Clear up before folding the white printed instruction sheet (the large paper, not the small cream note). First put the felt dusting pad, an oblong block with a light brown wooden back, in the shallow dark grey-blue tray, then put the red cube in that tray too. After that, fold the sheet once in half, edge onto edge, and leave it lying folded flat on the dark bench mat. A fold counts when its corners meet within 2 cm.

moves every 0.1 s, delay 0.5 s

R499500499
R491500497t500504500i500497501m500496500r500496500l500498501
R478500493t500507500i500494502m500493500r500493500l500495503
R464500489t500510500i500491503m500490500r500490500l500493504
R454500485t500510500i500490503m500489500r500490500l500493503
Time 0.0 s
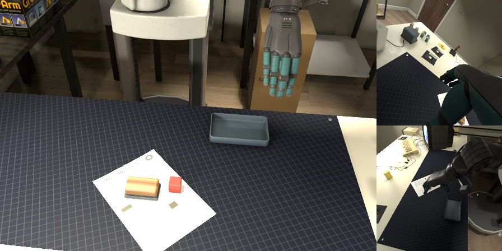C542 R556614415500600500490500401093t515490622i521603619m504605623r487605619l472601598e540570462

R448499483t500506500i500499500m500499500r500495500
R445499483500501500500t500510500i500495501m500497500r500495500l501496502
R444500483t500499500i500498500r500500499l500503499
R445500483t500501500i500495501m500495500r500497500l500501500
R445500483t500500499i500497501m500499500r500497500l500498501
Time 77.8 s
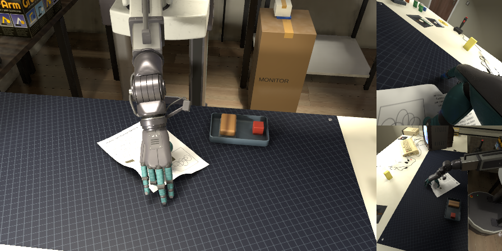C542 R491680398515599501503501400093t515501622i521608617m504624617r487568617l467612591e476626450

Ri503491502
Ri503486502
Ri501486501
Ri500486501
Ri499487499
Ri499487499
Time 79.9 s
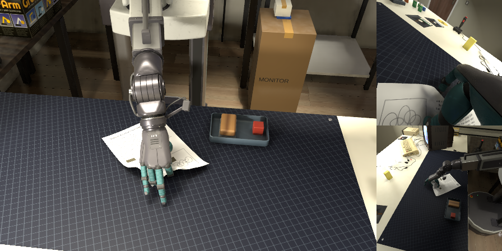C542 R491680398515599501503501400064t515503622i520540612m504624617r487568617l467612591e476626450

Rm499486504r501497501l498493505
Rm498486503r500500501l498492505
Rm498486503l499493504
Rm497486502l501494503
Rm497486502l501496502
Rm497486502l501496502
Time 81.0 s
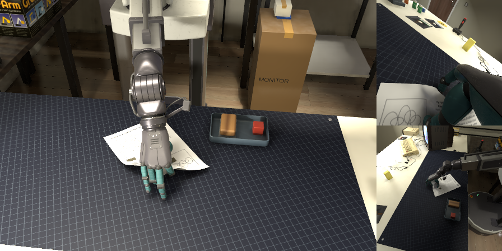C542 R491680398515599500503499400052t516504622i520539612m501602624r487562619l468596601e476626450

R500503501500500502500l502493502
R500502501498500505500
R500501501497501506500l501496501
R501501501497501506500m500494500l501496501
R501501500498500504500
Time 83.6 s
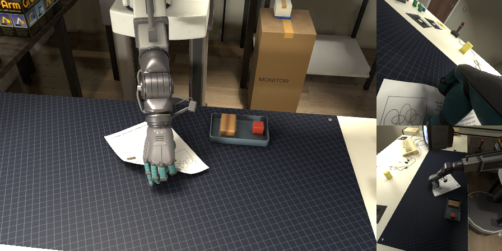C542 R491679398506600495503495400025t516504622i520539612m505549618r487562619l472580607e479626453

Ri500513503
Ri499512502
Ri498509501
Ri497505500
Ri497502500
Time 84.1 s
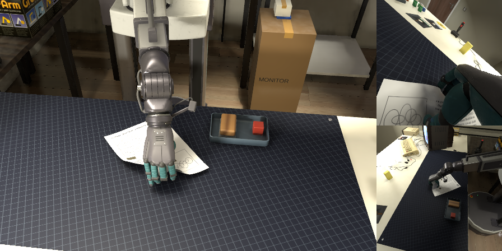C542 R491679398506600495503495400033t516504622i525555619m505549618r487562619l472580607e479626453

hold
hold
Ri500494500r501508500l501508498
Ri501494500r501513502l502508497
Ri501493500r501513502l502508497
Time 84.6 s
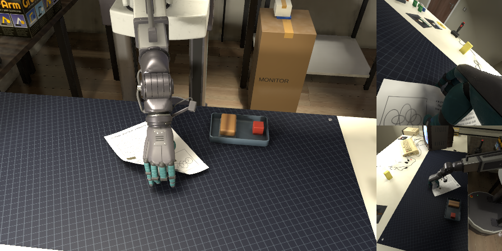C542 R491679398506600495503495400041t516504622i523572623m505549618r487562619l472580607e479626453

Ri500492499r500513501l500508497
Ri499490498r500512500l499508497
Ri499489497r499511499l499507497
Ri499490497r499511499l499507497
Ri500492498l498506497
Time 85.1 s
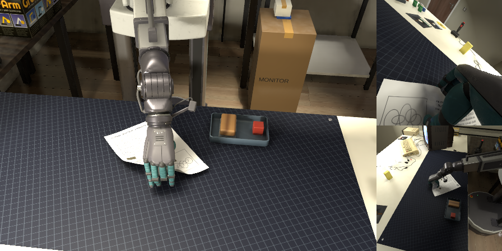C542 R491679398506600495503495400038t516504622i522567623m505549618r488574621l474588605e479626453

Ri500494498r500505499
Ri500497499
hold
hold
Rr500486501l500493504
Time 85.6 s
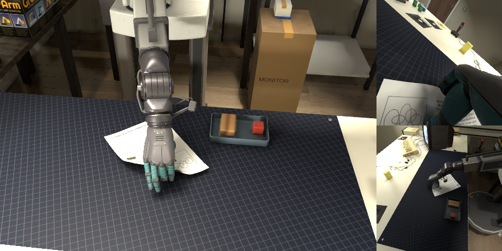C542 R491679398506600495503495400031t516504622i521551619m505549618r487591620l472599600e479626453

Rr498488501l497492504
Rr497490501l497490505
Rr498491501l499492503
Rr500491501l500493502
Rr501491500l502493502
Rr501490499
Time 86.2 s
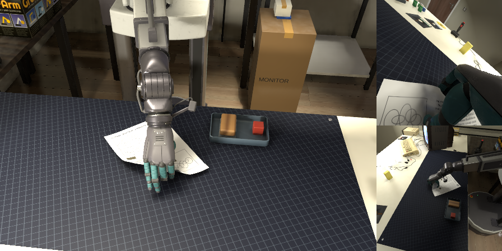C542 R491679398506600495503495400029t516504622i521548618m505549618r487586620l471597601e479626453

Rr501490499l501496501
Rr501491499l501496501
Rr501491498l501496501
Rr501491498l501496501
Rr501491498l502494501
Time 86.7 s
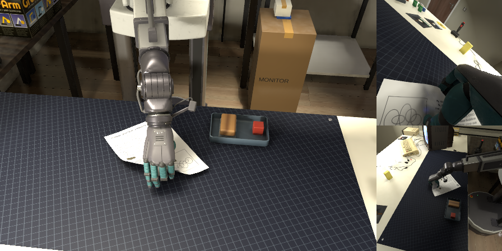C542 R491679398506600495503495400029t516504622i521548618m505549618r486570621l470584606e479626453

hold
Rt499488500
Rt499487500
Rt499486500
Rt496485498
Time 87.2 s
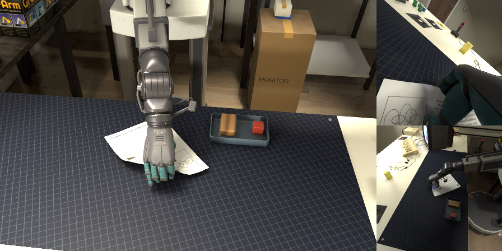C542 R491679398506600495503495400029t516504622i521548618m505549618r487556618l471579607e479626453

Rt494486497
Rt492488496
Rt495497499
R499500500t502504501
Rt506506502
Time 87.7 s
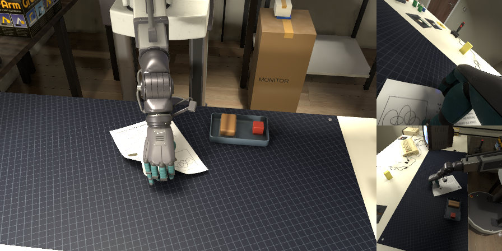C542 R491679398506600495503495400039t515495623i521548618m505549618r488552618l473575608e480626453

hold
Rt505504501
hold
Rt503503501
hold
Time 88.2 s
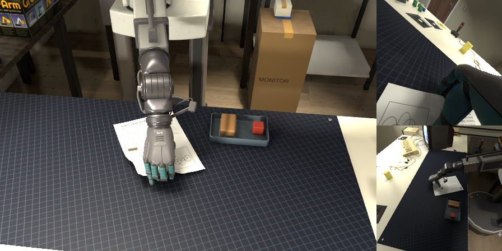C542 R491680398506600495503494400047t510487621i521548618m505549618r488552618l473575608e479626453

hold
Rr500506500
Rr501506500
Rr501506500
Rr500508501
Rr499509501
Rr499509501
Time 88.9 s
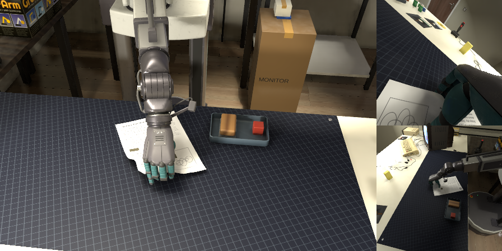C542 R491679398506600495503495400044t513489621i521548618m505549618r488552618l473575608e479626453

Rr499508501
hold
hold
Ri500496498m499510504
hold
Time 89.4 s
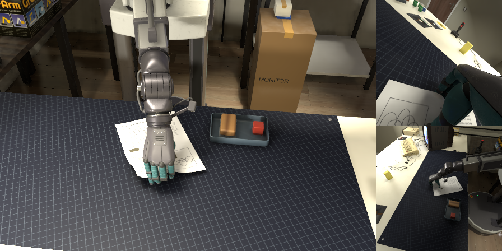C542 R491679398506600495503495400044t513489621i521548618m505549618r488565619l473575608e479626453

Rm499510504
Ri499498498m500508502
hold
Ri500499499
hold
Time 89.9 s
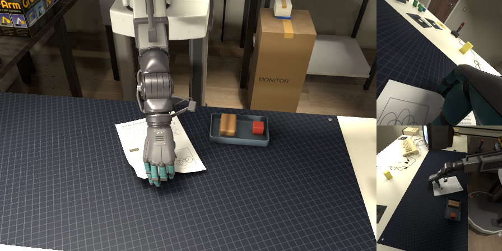C542 R491679398506600495503495400045t513489621i521548618m505551619r487571619l473575608e479626453

hold
hold
Rm500492499r499494501l499498500
hold
Rm500492499r500494501l500497500
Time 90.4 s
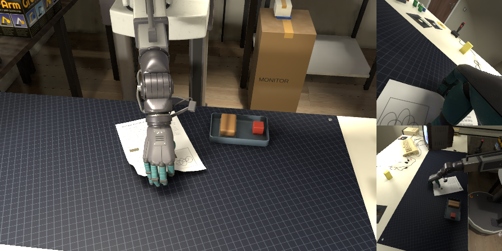C542 R491679398506600495503495400049t513489622i520544615m504564623r487571619l473575608e479626453

Rm500494498r501494500l501497500
Rr501493500
Rr501492499l500499500
hold
hold
hold
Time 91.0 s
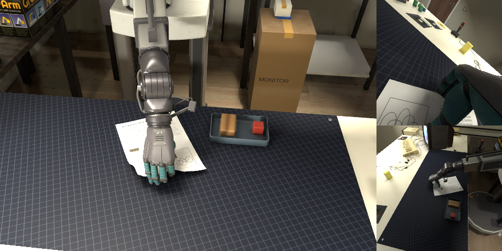C542 R491679398506600495503495400045t513489622i521544615m504555622r487565621l472572608e479626453

R499500499507497501500
R499500499514494502500
R499500499517493502500
R499499501518492503500
R499500502518492503500
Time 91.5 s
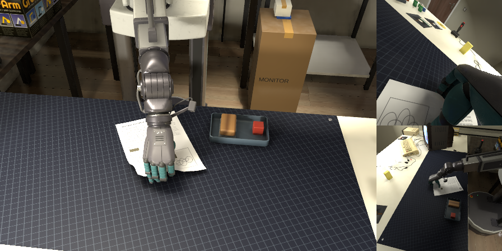C542 R491679398506600495503495400044t513489621i521544615m504552620r488556620l472570608e479626453

R500500503518492504500
R500500503517492504500
R500500502511495503500
hold
hold
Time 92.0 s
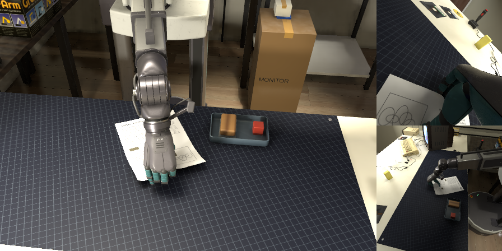C542 R491679400501598521514521403042t515491622i521543615m504552620r488556620l472570608e479622442

R499500501503498501500
R499500503507497502500
R500500504512495504500
R500500504515493506500
R500500505517492506500
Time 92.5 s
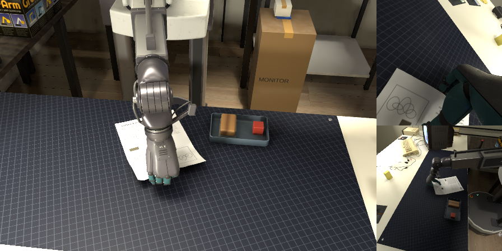C542 R491679401494592539521539410042t515491622i521543615m504552620r488556620l472570608e480619431

R500500505516492506500
R500500503511495504500
hold
hold
hold
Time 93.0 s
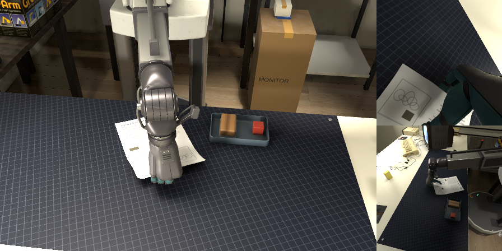C542 R490679404482581556525559423042t515491622i521543615m504552620r488556620l472570608e484619421

R497500507
R495500514
R495500518
R496500516
R497500509
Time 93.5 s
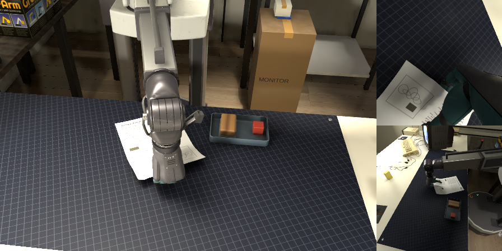C542 R490679406477574563526567431042t515491622i521543615m504552620r488556620l472570608e486620417

hold
hold
hold
R499500506500497500500
R500500512500495500500
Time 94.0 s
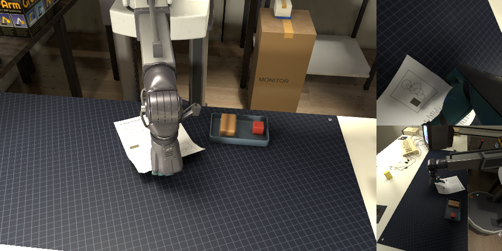C542 R489679413477574563526567430042t515491622i521543615m504552620r488556620l472570608e485620424

R500499510
hold
hold
hold
Rt502514500
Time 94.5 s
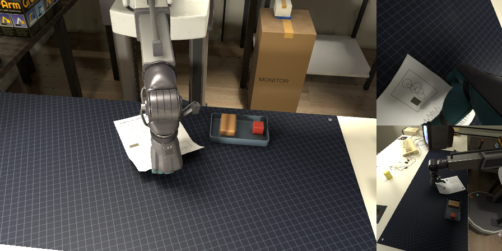C542 R489679415474574562529567431042t515491622i521543615m504552620r488556620l472570608e485620427

Rt502514503
Rt502515502
Rt502514501
Rt502514499
Rt502514498
hold
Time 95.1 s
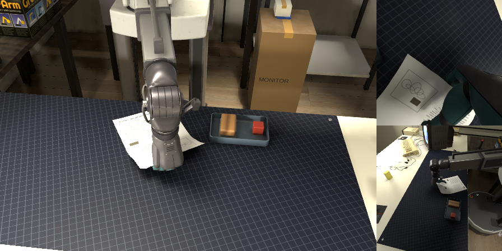C542 R489679416474574562529567432034t516499623i521543615m504552620r488556620l472570608e485620428

hold
hold
Rt496508500i500520508m500504503r500501500l500496500
Rt495510499i500519507l500494500
Rt496510500i500513505m500503502
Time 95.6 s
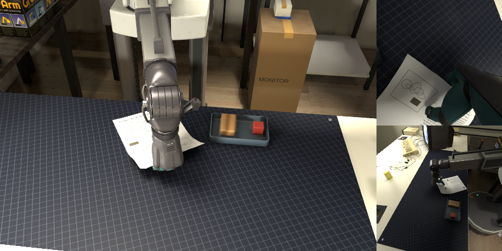C542 R489679416474574562529567432013t519520623i521543615m504552620r488556620l472570608e485620428

Rt499509499i500502500l500495500
Rt500507500l500495500
Rl500495500
Ri500502501
Ri500503501
Ri500502501
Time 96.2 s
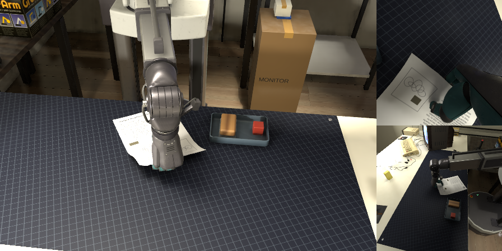C542 R489679416474574562529567432009t515533622i521559622m504556623r488557620l472564608e485620428

Ri501500500
Ri500498500
Rt500505498i500499500m500498499r500497500l500497500
Rr500496500l500495499
Rt500505498r500496500
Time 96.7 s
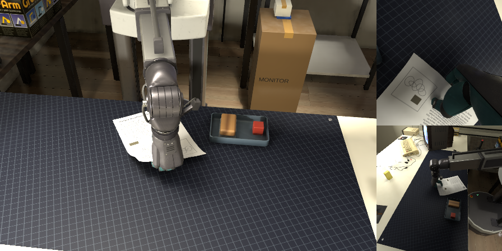C542 R489679416474574562529567432004t515538622i521559622m504556623r488557620l472559608e485620428

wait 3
Rt500501500
R499496498499499499500
R499490496497499498500
R498483495493498496500m500499500r500499500
R498479495489497493500
R498477495486496490500t500499500
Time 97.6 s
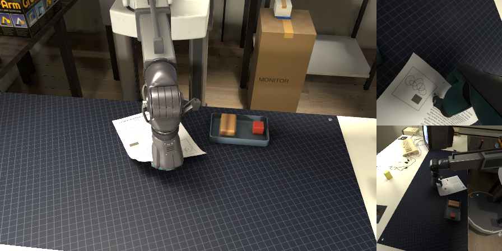C542 R489679416474574562529567432000t515543621i521558622m504554622r488552620l472554607e485620428

R497477494485496490500
R497477494485496490500t500499501i500501500
R499477494485496490500
R499478495485496490500
R499478495485496490500l500499500
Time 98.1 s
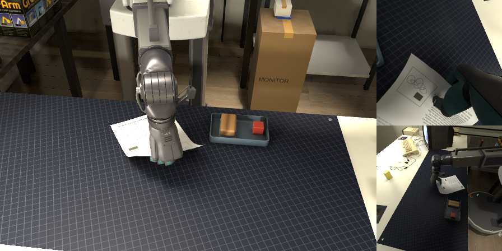C542 R489671414478583551537556425000t515543621i521558622m504554623r488551620l472554607e483614431

R500478494485496490500
R501479494486496489500
R502479494486495489500
R502479494485496490500
R502480494485496490500
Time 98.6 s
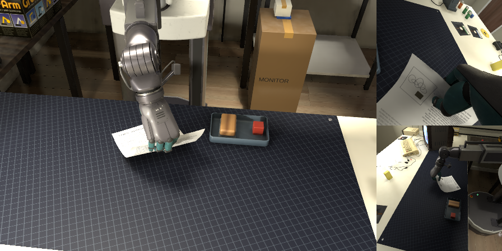C542 R489660410491597524550525417000t515541622i521559622m504553622r488551620l472554607e474605443

R503481494485496490500
R504480493485496489500
R504480493485496489500
R505481493485496490500
R505482494485496490500
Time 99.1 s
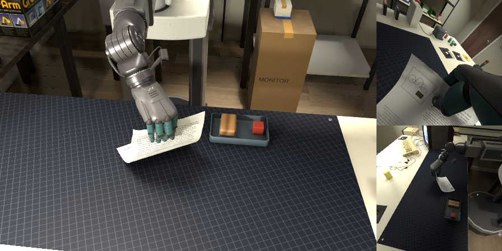C542 R491647405510599495559490420000t515542622i521559622m504553622r488551620l472553607e465601453

R504484494487496491500
R503488495490497492500
R502492496493498495500
hold
hold
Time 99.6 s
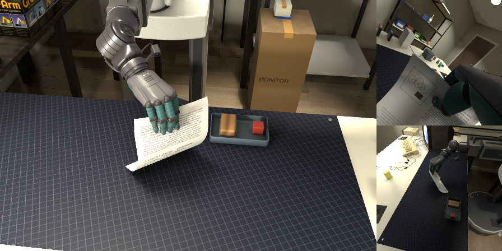C542 R494637402527592472560462430000t515542622i521559622m504553622r488551620l472553607e461602457

R499501500500500499500
hold
R499500499
hold
hold
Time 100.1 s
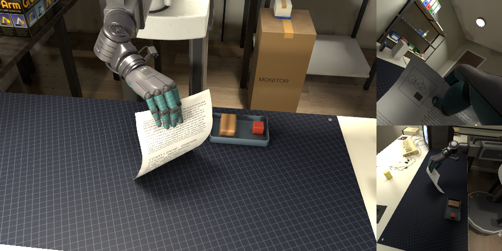C542 R496632399536585461559447439000t515541622i521559622m504553622r488551620l472553607e459604458

hold
R495507505
R490514510
R487520513499501499500
R488524512
R490527510
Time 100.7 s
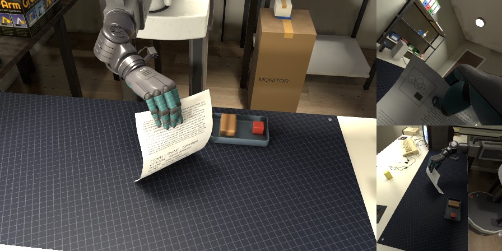C542 R495632399537585461558447439000t515541622i521559622m504553622r488551620l472553607e459605458

R493529506500501499500
R497530502499501499500
R500531498
R502531496500501499500
R502530495500501499500
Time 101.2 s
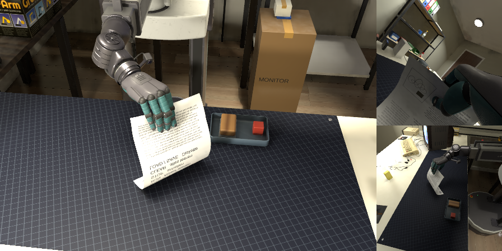C542 R491640404537584460557445439000t515541622i521559622m504553622r488551620l472553607e455611464

R502526496
R502521496499501500500
R501512497
R500504499500500500500
hold
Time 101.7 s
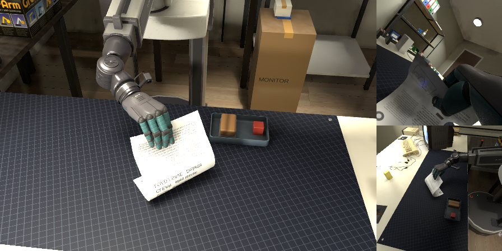C542 R490658405538582458555443439000t515541622i521559622m504553622r488551620l472553607e455628465

hold
hold
R499505499503502502500
R500510499505503504500t500497500i500501500m500503500r500503500l500503501
R501512499506504505500t500492500i500504501m500508501r499509501l499508501
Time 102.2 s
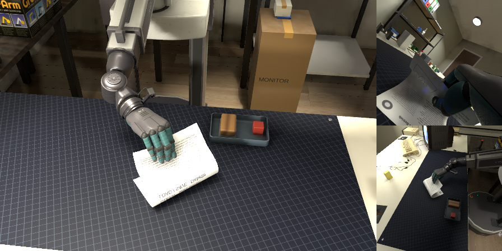C542 R491665404538582457555443439000t515541622i521559622m504553622r488551620l472553607e456633464

R500511500506503505500t500490500i500506501m500510500r500511500l500513501
R499507500504502503500t500492500m500508500l501510500
Rt500495500r500506499l501506500
Rl501503500
hold
Rr500501500
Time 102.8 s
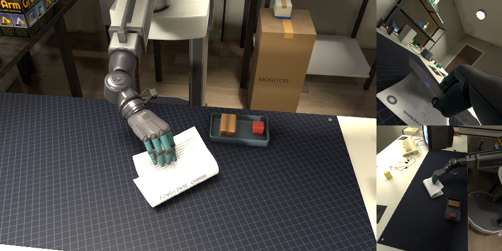C542 R491668404533586461555449434005t515538622i521560622m504557623r488555620l471556607e458633464

Rl500501500
Rt499491500l500500499
Rt497478501
hold
Rt497484500
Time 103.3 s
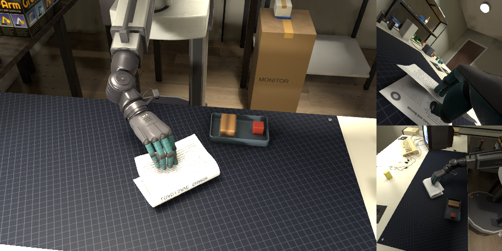C542 R491670404530588463555453431020t515530622i521565623m504565623r487565619l473568608e459632463

Rt498487500l500500501
Rt498487500
Rt498487499
Rt498490499
hold
hold
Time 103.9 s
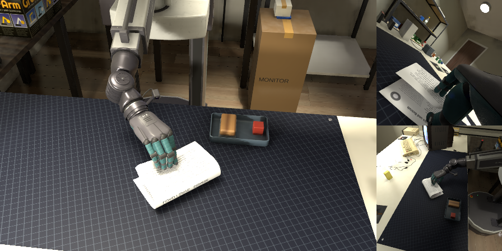C542 R491670404530588463555453431041t512509623i521565623m504565623r487565619l473567607e459632463

R500502499505501504500
R500504499510502508500
R500505498513503509500
R501506499513503509500
R500505498513503509500
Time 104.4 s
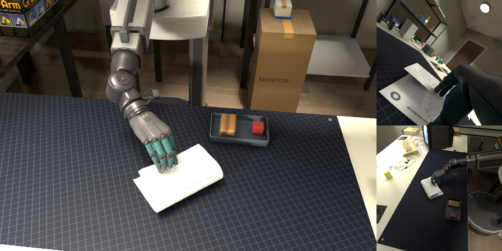C542 R491670404530588463555453431059t509491622i521565623m504565623r487565619l473567608e459632463

R500506498513503510500
R500506498513503510500
R501506498512503509500
R501506498512503509500
R500505498512502509500
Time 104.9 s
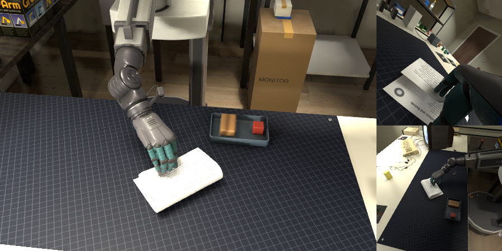C542 R491673404518596478557472423059t508491622i521565623m504565623r487565619l473567608e463627459

R500503499508501506500
R500501499503501502500
hold
hold
hold
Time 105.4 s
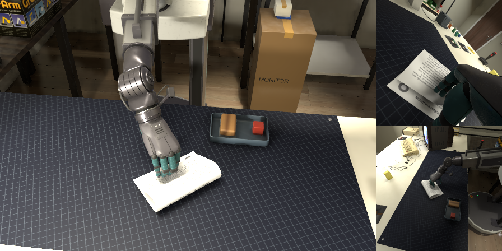C542 R491676404500600500555500416059t508491622i521565623m504565623r487565619l473567608e470622450

R499501500
R499503500
R499504499
R499504499
R499504500
R499503500
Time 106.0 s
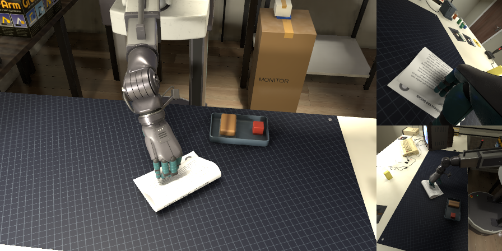C542 R491677404495600507553509416059t508491622i521565623m504565623r487565619l473567608e473621447

R499503500
R499504499
R500504499
R499500500
hold
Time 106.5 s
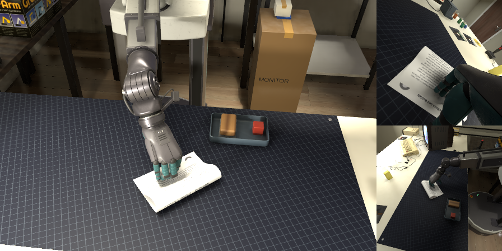C542 R491679404495600507553509416059t508491622i521565623m504565623r487565619l473567608e472623447

hold
hold
hold
hold
hold
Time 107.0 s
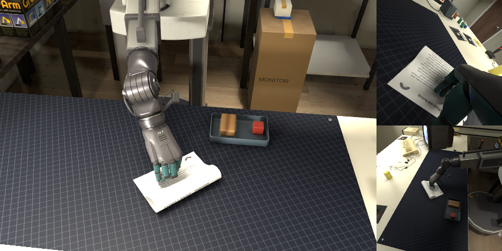C542 R491679404495600507553508416059t508491622i521565623m504564622r487565619l473567608e473623447

R499500501
R499500502
R498501503
R498501504
R498501504
R498501504
R498501504
R498500504
R498501504
R498501503
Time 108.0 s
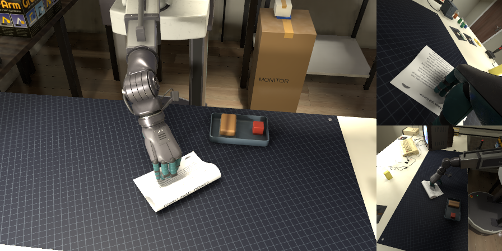C542 R490679406495600507553508416059t508491622i521565623m504565623r487565619l473567608e472623449

hold
hold
hold
Rm500499501
hold
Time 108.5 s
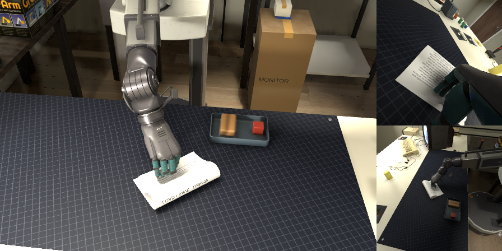C542 R490679408495600507553508416059t508491622i521565623m504565623r487565619l473567608e472623450

Rm500499500
R499501500
hold
hold
hold
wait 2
